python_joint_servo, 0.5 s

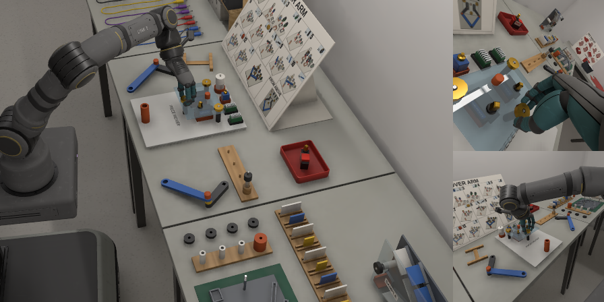R joints -162 -35 -116 87 -64 97 121, 490 104 65, 0 -1 -100, 34 -94 1, 23, tips 11 19 105, 18 54 106, 3 54 105. Torso joints 345. Camera 353 -1159 1134, 14 69 -71, 99 -16 4
arm.servo_j([-2.825, -0.618, -2.022, 1.524, -1.125, 1.687, 2.104])
arm.gripper.move(0.023)
arm.move_thumb(0.011, 0.019, 0.105)
arm.move_index(0.018, 0.054, 0.106)
arm.move_middle(0.003, 0.054, 0.105)
torso.move(0.345)

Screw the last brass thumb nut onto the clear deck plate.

arm.servo_j([-2.826, -0.620, -2.022, 1.522, -1.126, 1.688, 2.101])
arm.gripper.move(0.036)
arm.move_thumb(0.013, 0.015, 0.105)
arm.move_index(0.018, 0.064, 0.105)
arm.move_middle(0.003, 0.063, 0.105)
